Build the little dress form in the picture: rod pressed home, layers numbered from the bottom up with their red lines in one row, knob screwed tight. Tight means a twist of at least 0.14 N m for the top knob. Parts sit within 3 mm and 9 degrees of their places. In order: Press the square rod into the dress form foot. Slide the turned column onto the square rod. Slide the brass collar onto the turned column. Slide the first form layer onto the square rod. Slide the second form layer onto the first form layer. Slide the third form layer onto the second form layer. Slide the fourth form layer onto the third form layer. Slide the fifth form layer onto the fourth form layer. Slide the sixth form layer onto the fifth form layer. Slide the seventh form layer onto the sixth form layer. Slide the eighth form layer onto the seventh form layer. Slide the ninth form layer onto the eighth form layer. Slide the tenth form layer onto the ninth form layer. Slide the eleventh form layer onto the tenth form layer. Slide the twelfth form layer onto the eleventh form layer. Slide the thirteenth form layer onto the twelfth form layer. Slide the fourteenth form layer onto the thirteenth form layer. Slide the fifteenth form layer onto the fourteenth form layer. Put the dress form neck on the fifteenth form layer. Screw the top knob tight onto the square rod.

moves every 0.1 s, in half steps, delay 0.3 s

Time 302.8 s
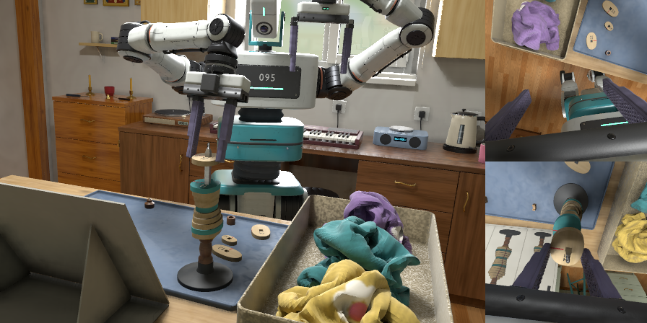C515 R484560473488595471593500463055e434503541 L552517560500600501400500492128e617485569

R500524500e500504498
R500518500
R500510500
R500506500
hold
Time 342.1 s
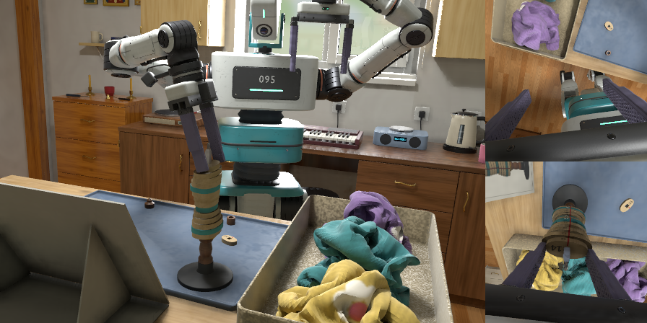C515 R487562475529595488537500593071e424513542 L552517560500600501400500492128e617485570

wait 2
R498500502
R491498503
R481494505
R470492511
R465492517
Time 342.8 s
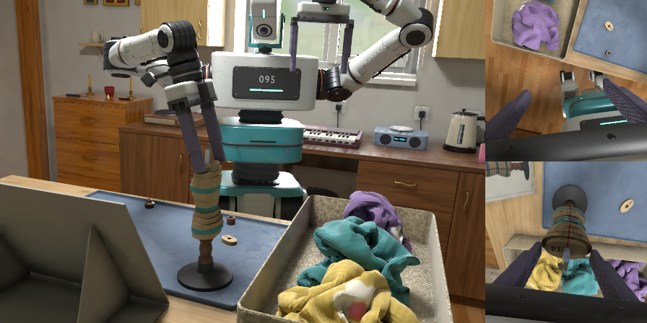C515 R487563475529595488537500593085e424513542 L552517560500600501400500492128e617485570

R461492518
R465492515
R476494508
R489496504
hold
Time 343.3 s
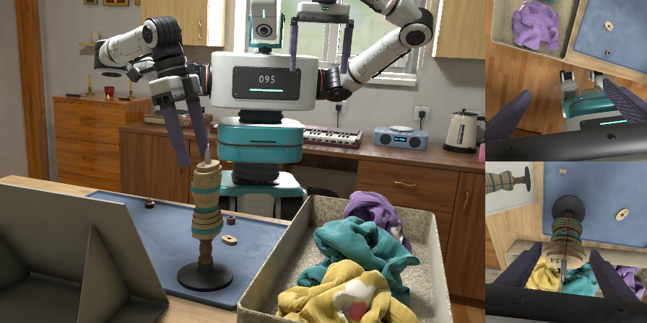C515 R478560479529595488537500593085e417513546 L552517560500600501400500492128e617485570

R500500502
hold
hold
R500500502500502500500
R499502506500506500500
R498506514500512500500
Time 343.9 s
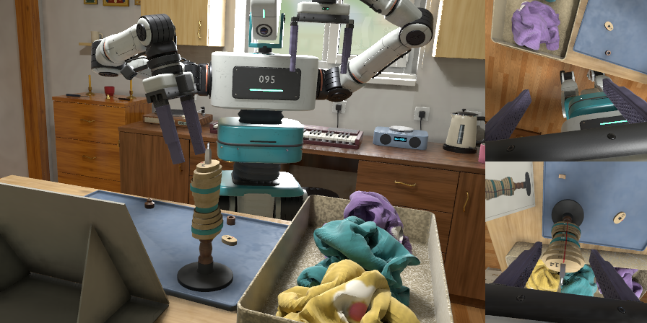C515 R475560480529595488537500593085e414513548 L552517560500600501400500492128e617485570

R497508522500516500500e479494517
R495510530500522500500
R496510536500526500495
R495512542500532500500
R495516546502534500500
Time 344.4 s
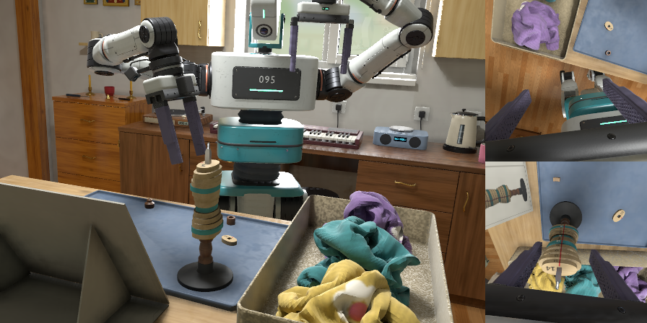C515 R475561483527595485546500589085e411512550 L552517560500600501400500492128e617485570

R497518546502536498505
R500520540500536500490
R503526535500536500496
R505530531502538500500
R508532528502538500500
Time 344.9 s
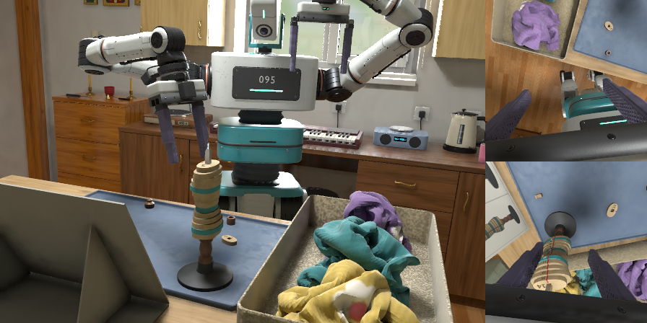C515 R474565495522595477572500569080e403513557 L552517560500600501400500492128e617485570

R510532524500536500500
R513534522500536500500
R515534521502536498495
R518534517500538498500e519494481
R516536517500538500500
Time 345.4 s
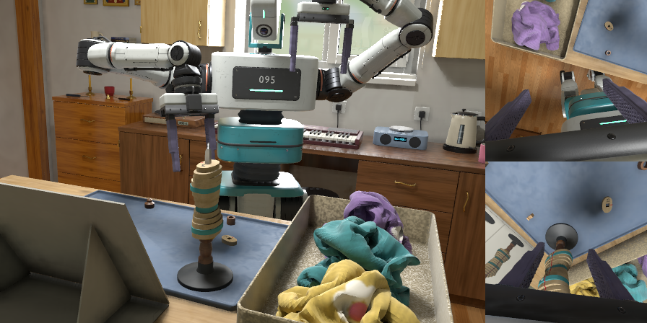C515 R476574503512595471592501540076e402513559 L552517560500600501400500492128e617485570

R516538515500536500505
R516540513500536500500
R518540513500536500500
R518540513500538500496
R519540511500536500500
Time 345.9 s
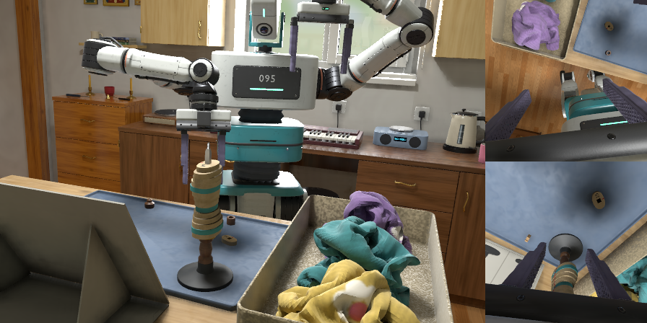C515 R481584507502595469600500506071e407513553 L552517560500600501400500492128e617485570

R519540511500536500500
R521540511500536500506e543508472
R519540511500534500500
R519538511500534500500
R520538513500534500497
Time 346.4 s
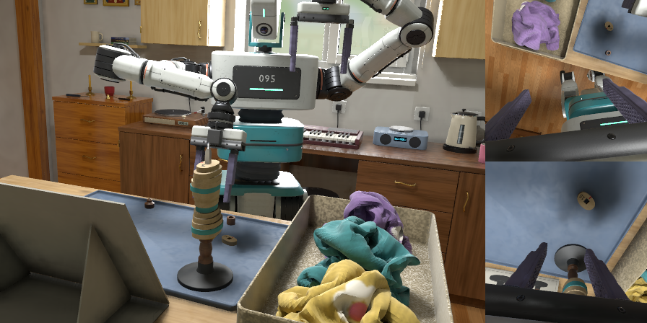C515 R486595511491595470596500471067e418516545 L552517560500600501400500492128e617485570

R520540515500534500507
R519542519500532500500
R519546523500530498500
R518550525500528498500
R514550525500522500500
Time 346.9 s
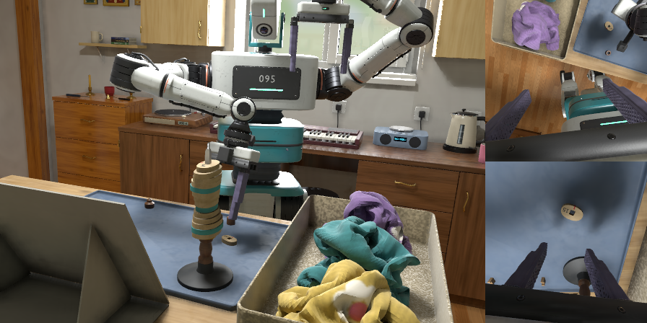C515 R491606514481595475581501442067e430521538 L552517560500600501400500492128e617485570

R509550520500514500500
R504546513500508500500
R501538504e510516498
R502528500
R502520500
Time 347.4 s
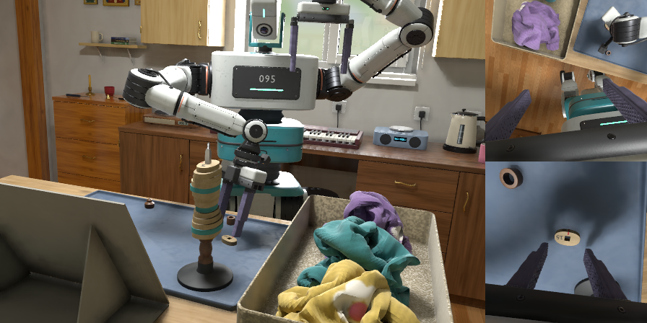C515 R495620520477595479567501426064e438530535 L552517560500600501400500492128e617485570

hold
hold
hold
R500500500500500500475
hold
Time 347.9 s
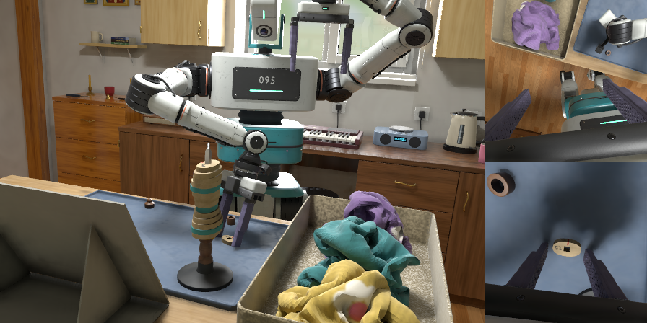C515 R495625520477595479567500426064e440534535 L552517560500600501400500492128e617485570

hold
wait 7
R500494500
R500486500
R500472500
R500456500
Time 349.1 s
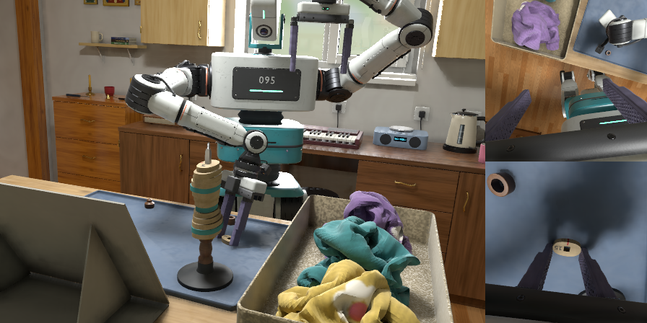C515 R495625520477595480567501426047e440534535 L552517560500600501400500492128e617485570

R501440496500494500500
R499432492500484500500
R498432488500476500500
R498438486500470500500
R497448483500466500500e476462510
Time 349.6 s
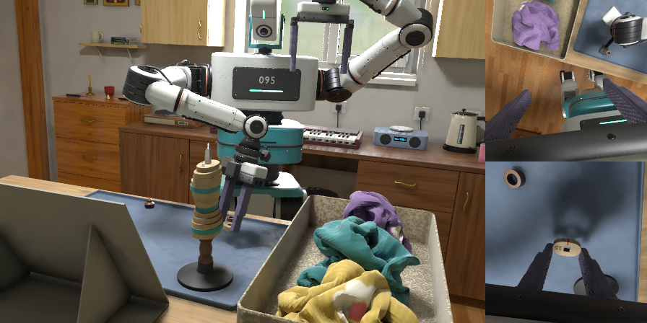C515 R495614520478595478570500428047e438528535 L552517560500600501400500492128e617485570

R497456483500466500500
R498458486500466500500
R498458486500464500500
R497456481500466500500
R497454481500466500500
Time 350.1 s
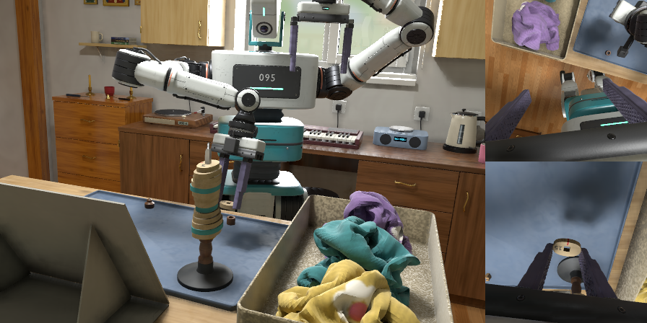C515 R494599516485595473588500452047e431518538 L552517560500600501400500492128e618484570

R499454482500464500500
R497456483500464500500
R497456483500466500500
R500456486500464500500
R500456486500464500500
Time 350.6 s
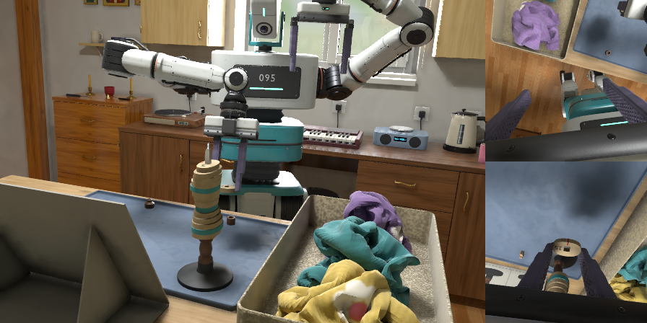C515 R494586511495595469599500485047e423513542 L552517560500600501400500492128e618484570

R497456483500466500500
R497456481500466500500
R497456481500464500500
R497458483500464500500
R497458483500464500500
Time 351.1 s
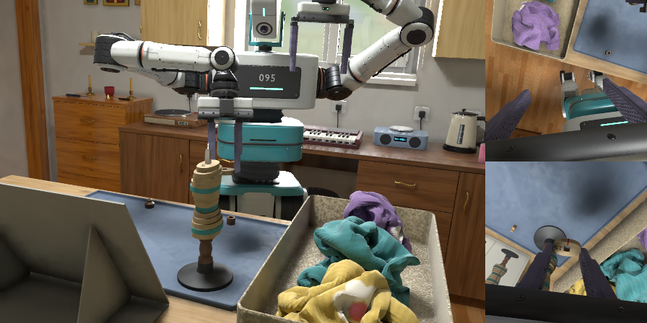C515 R493574507506595470598500518047e417510546 L552517560500600501400500492128e618484570

R497458483500464500500
R495458481500466500500
R497458479498466500500e499490506
R499460480498466500500
R497462477500466502500
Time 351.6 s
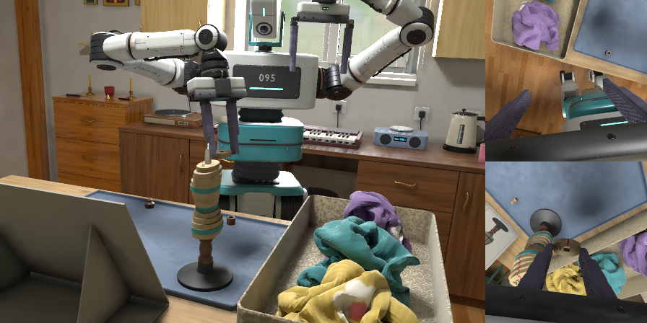C515 R492562502516595474586500550047e413509549 L552517560500600501400500492128e618484570

R496462475500466502500
R496462473500468500500
R495464469500468500500
R494468461498468500500
R492476450498470500500
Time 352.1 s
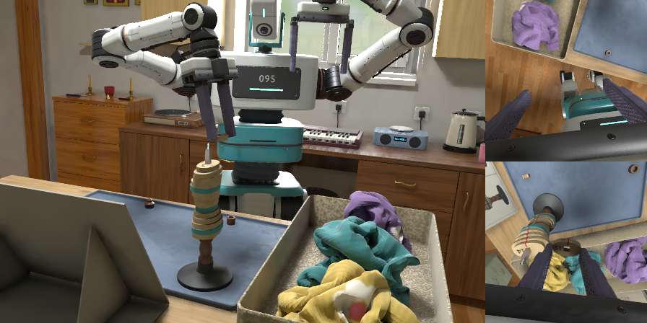C515 R491551496523595480566500575047e414507549 L552517560500600501400500492128e617485570

R489486440500476500500
R488496435500482502500
R491506442498486502500
R493512454498490502500
R494514473
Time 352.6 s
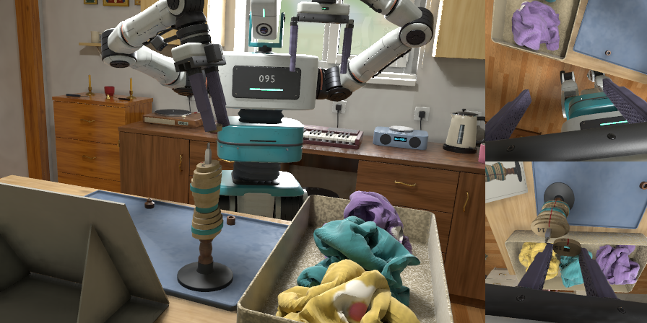C515 R489544483528595488543499590047e422506545 L552517560500600501400500492128e617485570

R498512488498498500500
hold
R500502500
hold
hold
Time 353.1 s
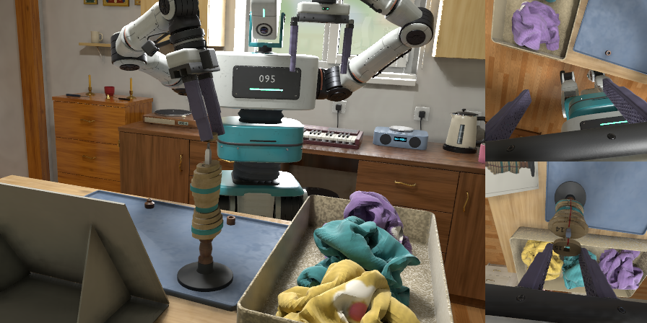C515 R488547475529595489537500593047e429508541 L552517560500600501400500492128e617485570

hold
R500504500
R500506500
R500508500
R500510500
R500510500
R500508500
